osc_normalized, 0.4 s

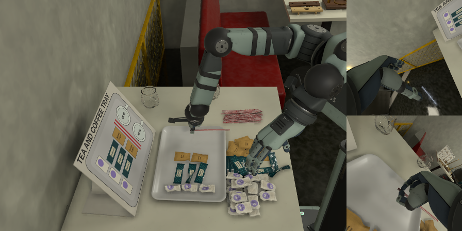R 405 -415 52, 8 0 -100, -57 -82 -4, 0, tips 15 31 91, 16 45 91, 6 37 54, -8 35 49. L 471 116 457, 0 0 -100, -100 0 0, 81, tips 13 10 103, 18 -89 104, 3 -89 105, -11 -90 102. Base. Camera 842 529 1065, -27 -70 -66, -91 41 -7

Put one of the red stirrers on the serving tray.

[0.438, 0.040, -0.054, -0.006, -0.067, 0.020, 1.00, 0.000, 0.000, 0.000, 0.000, 0.000, 0.000, 0.000, 0.000, 0.000, 0.000, 0.000, 0.000, 0.001, 0.003, 0.000, 0.000, 0.000, 0.000, -1.00, 0.000, 0.000, 0.000, 0.000, 0.000, 0.000, 0.000, 0.000, 0.000, 0.000, 0.000, 0.000, 0.000, 0.000, 0.000]
